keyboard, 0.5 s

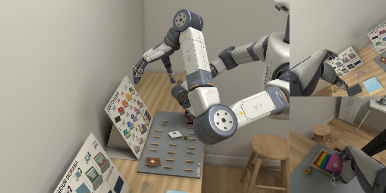R 249 972 1775, -10 92 39, 98 16 -13, 34, tips 16 14 111, 15 79 111, 6 45 63, -10 43 56, -22 42 51. L 26 466 1132, 0 100 0, 98 0 -19, 96, tips 15 12 123, 21 -106 124, 4 -106 125, -13 -107 122, -28 -104 102. Base. Camera 1015, -1 42 91, 100 2 0

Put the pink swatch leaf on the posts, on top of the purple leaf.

R> f2 x15
